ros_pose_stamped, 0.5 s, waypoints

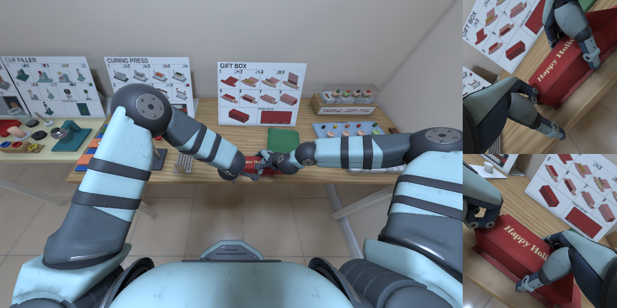R 483 -117 27, 1 31 -95, 100 -2 0, 81, tips 12 -8 104, 17 89 104, 3 88 105, -11 89 102. L 458 -13 25, 0 0 -100, -100 6 0, 41, tips 13 11 103, 15 -31 51, 4 -53 102, -8 -31 50. Base. Head 0 54. Camera 127 -1 607, 58 0 -81, 0 -100 0
right_pose: {position: {x: 0.4831, y: -0.1173, z: 0.0268}, orientation: {x: -0.706, y: -0.690, z: -0.113, w: 0.112}}
right_gripper: {position: 0.0806}
right_thumb: {thumb_x: 0.0121, thumb_y: -0.0085, thumb_z: 0.1035}
right_index: {index_x: 0.0175, index_y: 0.0889, index_z: 0.1043}
right_middle: {middle_x: 0.0033, middle_y: 0.0880, middle_z: 0.1054}
right_ring: {ring_x: -0.0109, ring_y: 0.0893, ring_z: 0.1022}
left_pose: {position: {x: 0.4575, y: -0.0129, z: 0.0249}, orientation: {x: -0.686, y: 0.727, z: -0.002, w: 0.001}}
left_gripper: {position: 0.0406}
left_thumb: {thumb_x: 0.0131, thumb_y: 0.0107, thumb_z: 0.1031}
left_index: {index_x: 0.0153, index_y: -0.0315, index_z: 0.0509}
left_middle: {middle_x: 0.0042, middle_y: -0.0534, middle_z: 0.1023}
left_ring: {ring_x: -0.0085, ring_y: -0.0314, ring_z: 0.0495}
base: {forward: 0.0000, left: 0.0000, turn_left: 0.000}
head: {pan: 0.000, tilt: 0.949}

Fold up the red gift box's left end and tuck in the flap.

right_pose: {position: {x: 0.4799, y: -0.1414, z: 0.0297}, orientation: {x: -0.704, y: -0.685, z: -0.164, w: 0.090}}
right_thumb: {thumb_x: 0.0122, thumb_y: -0.0079, thumb_z: 0.1037}
right_index: {index_x: 0.0179, index_y: 0.0899, index_z: 0.1039}
right_middle: {middle_x: 0.0032, middle_y: 0.0858, middle_z: 0.1051}
right_ring: {ring_x: -0.0109, ring_y: 0.0867, ring_z: 0.1022}
left_pose: {position: {x: 0.4569, y: -0.0126, z: 0.0230}, orientation: {x: -0.685, y: 0.728, z: 0.000, w: 0.000}}
left_gripper: {position: 0.0445}
left_thumb: {thumb_x: 0.0129, thumb_y: 0.0105, thumb_z: 0.1026}
left_index: {index_x: 0.0191, index_y: -0.0402, index_z: 0.0558}
left_middle: {middle_x: 0.0046, middle_y: -0.0523, middle_z: 0.1020}
left_ring: {ring_x: -0.0085, ring_y: -0.0314, ring_z: 0.0494}
base: {forward: -0.0001, left: -0.0001, turn_left: 0.000}
